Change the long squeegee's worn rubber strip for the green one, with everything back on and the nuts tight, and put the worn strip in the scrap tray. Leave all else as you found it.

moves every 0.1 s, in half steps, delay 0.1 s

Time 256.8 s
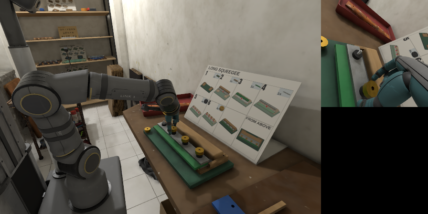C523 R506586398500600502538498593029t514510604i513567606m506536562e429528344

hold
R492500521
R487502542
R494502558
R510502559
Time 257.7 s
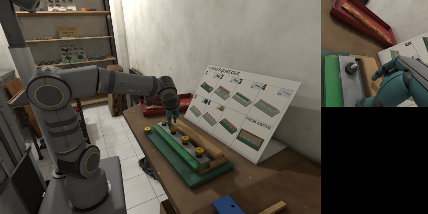C523 R508586408500600501538499592027t518511604i513567606m506536562e432526352

R526502456t492498500
R501504447t492495500
R475504455t495492500
R459502468t499491501
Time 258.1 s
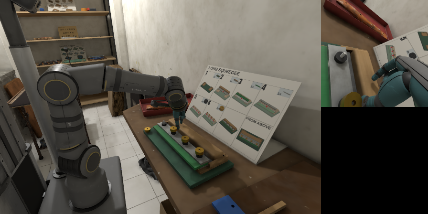C523 R514586404500600501538499592021t510518604i513567606m506536562e434526356

R461500479t501494501
R471500483t503497501
R486500485t504501500
Rt503503500
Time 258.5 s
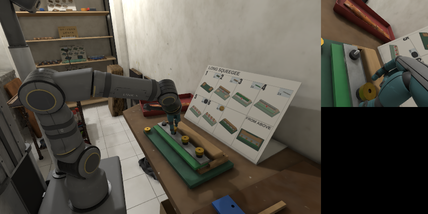C523 R507586399501600502538498592030t509509605i513567606m506536562e429527347

hold
hold
hold
R494498523
R488498545
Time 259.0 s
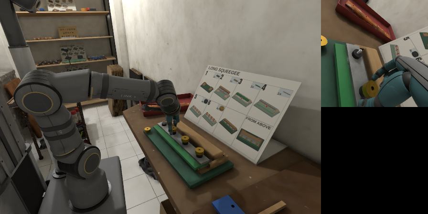C523 R507586398500600502538498593027t512511605i513567606m506536562e429527346

R494500560
R510500557
R531502542
R547500522t499504499
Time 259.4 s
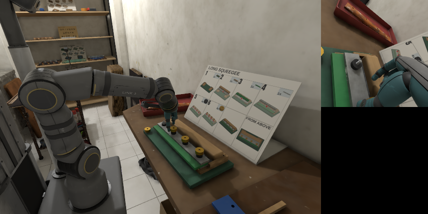C523 R506586406500600501538499593030t514509605i513567606m506536562e430526349

R550500494t497504499
R546498471t494504499
R530498444t494500500
R510498429t494497500
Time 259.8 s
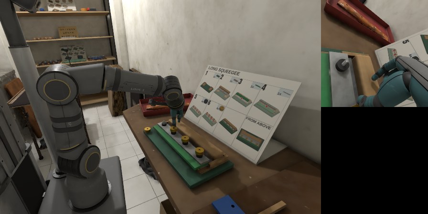C523 R512586408500600501538499592022t516517604i513567606m506536562e434526357

R476500439t496494500
R448498462t500496500
R450496483t502497501
Re479508460
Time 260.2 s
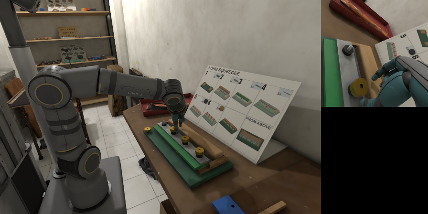C523 R512586399500600502538498592025t510514604i513567606m506536562e431526351

R490498498
Rt501500500
hold
hold
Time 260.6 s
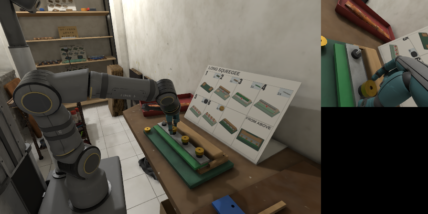C523 R507586398501600502538498593027t512511605i513567606m506536562e428527345

R502502500500502502500t500505500i500495500
R504504501500498502500
R504506501500462502500t500505500i500494500
R502506500500422502500t500505500i500493500
R502502500500394500500t500505500i500493500
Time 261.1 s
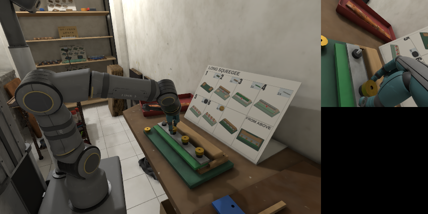C523 R507586398500600501537499593021t513515605i513563606m506536562e430527347

R504496503502390498500i500493500e571508687
R504494503505418497500t500505500i500498499
Rt500505500
Rt500509498i501488497m500500499
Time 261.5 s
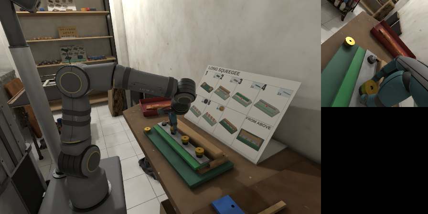C523 R507586397499600501478499598015t513520605i513557606m506536562e440527371

R500500498500498502500t501518494i503478493m500500497
R500500500498524500500t503526490i505470488
R500500498498552500500t503526490m500500497
R501500496500576500500m500500497
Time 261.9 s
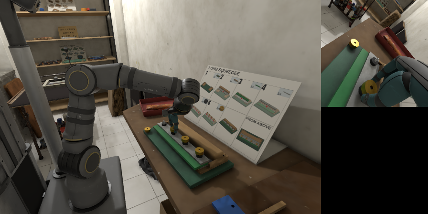C523 R507586397499600501473499596011t512522604i513555605m506536560e442527374

R501502496500586502500t503526490
R502500498502588500500m500500497
R502498498500590498500
R502498498500590498500
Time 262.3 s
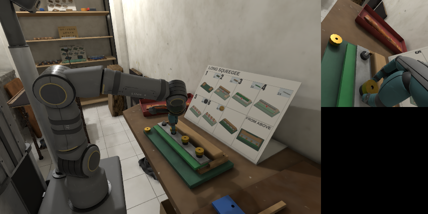C523 R507587398498600501511499599010t511523604i513555605m506536557e434526351

R502498498500590498500t505525490m500500498
R500498498500590498500
R500498500500590498500
R500498500500590498500m500501498
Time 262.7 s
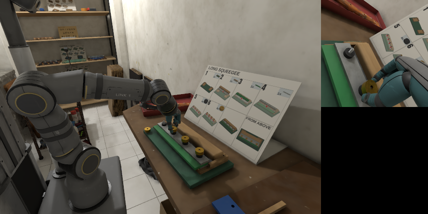C523 R507587398500600502564499577011t512522604i513555605m506536555e424528345

R500498502500588500500
R500500500500588500500
R500500500500590500500
R500500500500590500500
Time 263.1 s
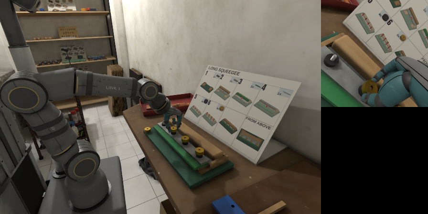C523 R508587399500600502593499537011t512522604i513555605m506537553e416527351

R502500502498590500500
R502500502498590500500
R502500502498590500500
R502500502500590498500
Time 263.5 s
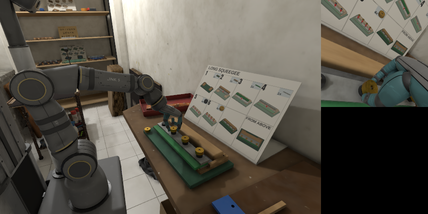C523 R508587399501600501599499487011t512522604i513555605m506537553e416526359

R502500502500590498500
R502500500500590500500
R504500501500590500500
R504500501500590500500t507526490
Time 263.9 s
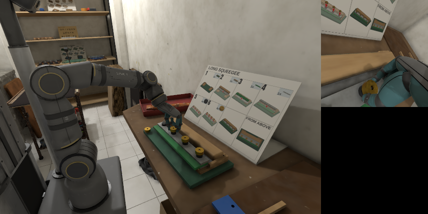C523 R509587399502600500580499440011t511522604i513555605m506537553e425525364

R502500500500590500500
R502500500500590502500
R502500500500586502500
R504500503498564502500
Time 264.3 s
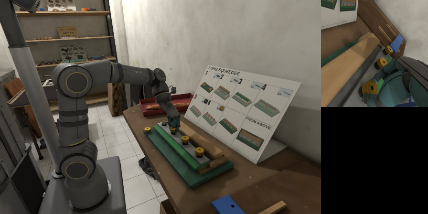C523 R510587399502600500547499411011t510522604i513555605m506537553e438526368

hold
R502500500500516500500
R500500498502492500500t511526490
hold
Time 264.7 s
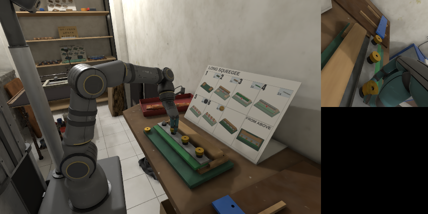C523 R510587398501600498515498401011t508523604i514555606m506537553e446528371

hold
hold
R502500500500500500500
R502500500500502500500t506514497i501486496
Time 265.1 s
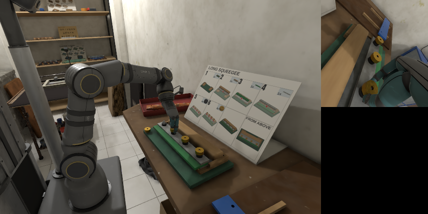C523 R510587398501600499520499402011t510522604i514555606m506537553e444527370

R502500500500504500500t499500500i500499500
Rt500499500i500501500
R500500500500504500500t500499500i500501500
R500500500t501498500i500502500
Rt501498500i500502500
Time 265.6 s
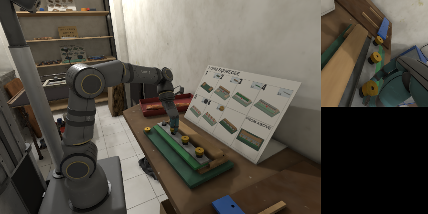C523 R510587398501600499518499402014t508520604i513557606m506537553e444527370

R500488500t502492500i500508499m500499503
R500468498500496500500t503493500i500509499m500499506
R495460503500472500500t503495500i500506499m499499507
R484470509500436500500
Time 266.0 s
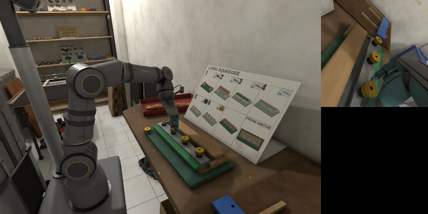C523 R510586399502600499518498402020t510516604i513562606m506537554e444527370

R475486516500404500500t501500500m500500504
R468496519500384500500i500499500
R466500518500378500500
R466502520500374500500
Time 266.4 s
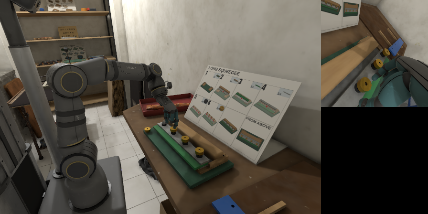C523 R506581401502600500559499419025t512513604i513566605m505536561e430525366

R466502520500374500500
R466500520500374500500
R466502520500374500500
R466508522500374500500
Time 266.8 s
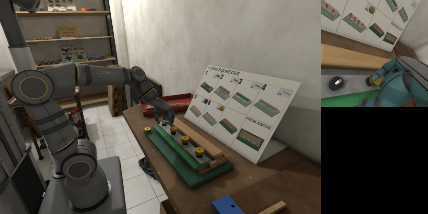C523 R499582405501600500598499478025t512513604i513565605m506536562e412527358

R468514523500374500500
R468518521502374500500e534514409
R468520521502372500500e560512411
R468520523502372500500e581512421
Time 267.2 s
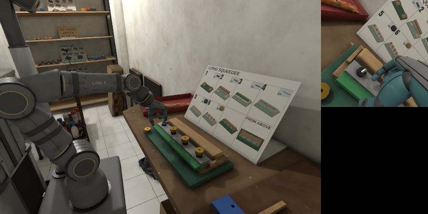C523 R492584408501600501588499548025t512513604i513565605m506536562e410530344

R467520525500372500500
R467518525500372500500
R466518522500374500500
R466516518502376500500e601502501
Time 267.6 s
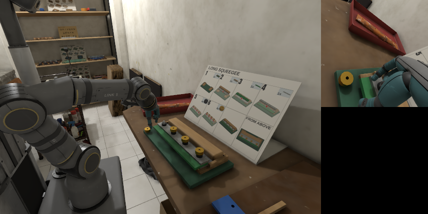C523 R486587411500600501533499594025t512513604i513565605m506536562e424532333

R471520515502392500500e587500513
R478528512502420500500e566500518
R484528507500452500500
R491520505500476500500
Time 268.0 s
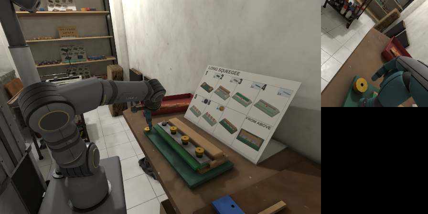C523 R481590413499600501476498597025t512513604i513565605m506536562e439532334

hold
hold
hold
hold
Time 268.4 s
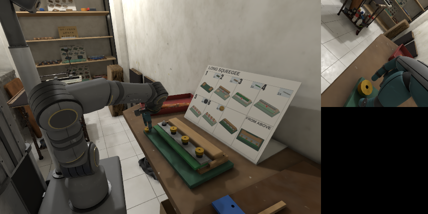C523 R480593414499600501461498592025t512513604i513565605m506536562e442532336

R499508504t500505500i499496500
R496518510500502500500
R496522510
R499520508t500504500i500496500
R499512504500502500500i500496500
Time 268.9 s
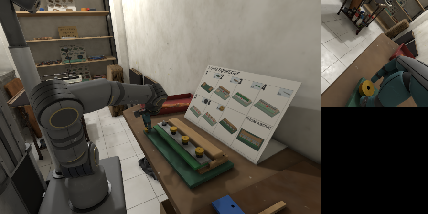C523 R479595415499600501462498592019t512517604i512561605m506536562e442532337

Rt500503500
Rt500503500i500496500
Rt500499500i500496500
hold
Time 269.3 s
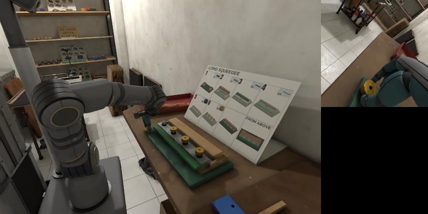C523 R479597415499600501462498593014t512520604i512558605m506536562e442531337

Rt500501500i501500500
Rt501506499i501496499
R502498498t501510498i501493498m500500497
R502484500
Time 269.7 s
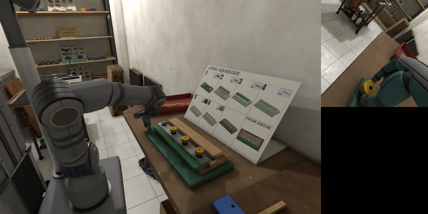C523 R479597415499600501462498593013t512520604i513556605m506536562e442531337

R506468501i501492498
R518452501m500500497
R536442500
R563432499500498500500m500500497
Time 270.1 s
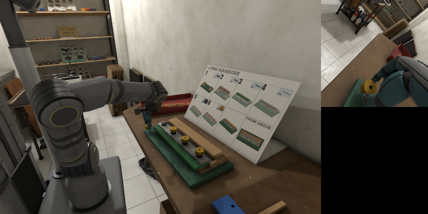C523 R481591416499600501462498593012t513521604i513555605m506536558e442531337

R586430499
R590448497m500500497e537492553
R580472498
R553494497
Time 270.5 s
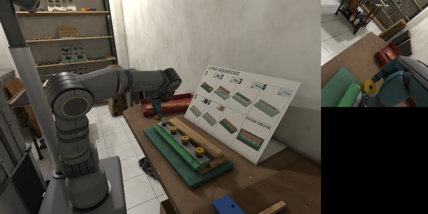C523 R493581415498600501462498592012t513521604i513555605m506536555e445530344

R529506497
Rm500501499
hold
hold
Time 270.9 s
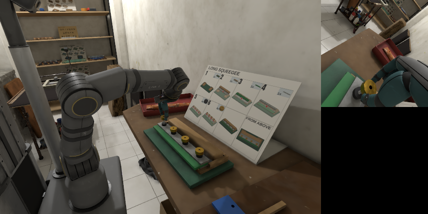C523 R498582415499600501462498592012t513521604i513555605m506537553e450530347

R500500500
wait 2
R502502500
R502506500
R502508498
R502508498
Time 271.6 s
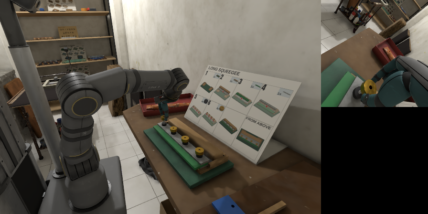C523 R498582415499600501462499592012t513521604i513555605m506537553e450530347

R502508498
R500508500
hold
hold
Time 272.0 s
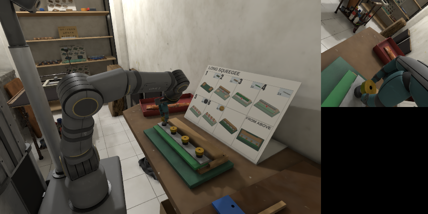C523 R498584415499600501462499592012t513522604i513554605m506537553e450531346

hold
R502504500
R502508500500504500500
R502508500500522500500
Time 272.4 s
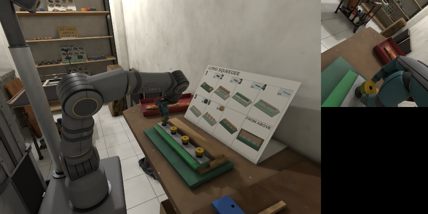C523 R498584415499600501462499592012t513521604i513555605m506537553e450531346

R502504500500548500500
R502502500500576500500t500509498e426482493
R502502498500596500500
R501500496500598500500
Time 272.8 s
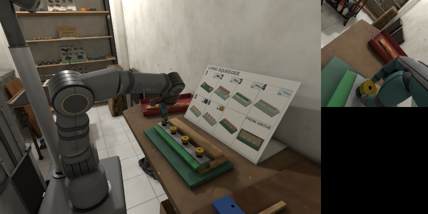C523 R498585415499600501476499597013t513520604i513554605m506537553e444529347

R501500496500590500500
R502500498500560500500
R502500498502532500500
hold
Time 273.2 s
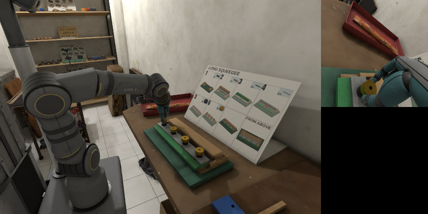C523 R498585416500600501533499594012t511521604i513555605m506537553e432528343

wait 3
Rt501504499i500497499
Rt500499500i500499500
Ri500501500
Rt500498500i500502500
Rt500498500i500502500
Rt500497500i500503500
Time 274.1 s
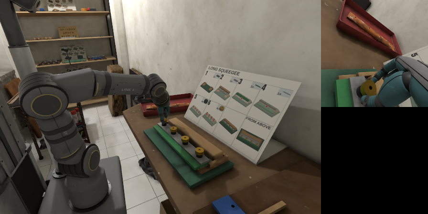C523 R498585416500600502537498593016t511518604i513557605m506537553e432528343

Rt501494500i500508500m500499503
Ri500508500m500499506
Rm499499507
Ri500503500
Rm500500504
